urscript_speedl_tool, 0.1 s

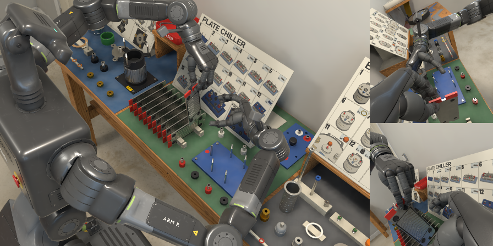R 101 890 843, -85 38 37, 34 -15 93, 77, tips 15 1 124, 24 93 125, 7 92 125, -10 40 66, -22 39 60. L 37 844 904, -14 98 -17, -76 1 65, 0, tips 15 -39 125, 24 -53 125, 6 -54 126, -10 -41 57, -22 -41 52. Base. Camera 1103, 0 75 67, 100 0 0

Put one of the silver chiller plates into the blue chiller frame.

speedl(in_tool([0.025, 0.028, 0.022, -0.08, 0.65, 0.00]), a=5) # right
rq_move(50) # right
set_thumb([0.000, 0.000, 0.000]) # right
set_index([0.000, 0.000, 0.000]) # right
set_middle([0.000, 0.000, 0.000]) # right
set_ring([0.000, 0.000, 0.000]) # right
set_little([0.000, 0.000, 0.000]) # right
speedl(in_tool([0.039, -0.026, -0.097, 0.15, 0.20, -0.63]), a=5) # left
rq_move(255) # left
set_thumb([0.000, 0.000, 0.000]) # left
set_index([0.000, 0.000, 0.000]) # left
set_middle([0.000, 0.000, 0.000]) # left
set_ring([-0.003, -0.012, -0.009]) # left
set_little([0.000, 0.000, 0.000]) # left
set_base([0.000, 0.000, 0.00])
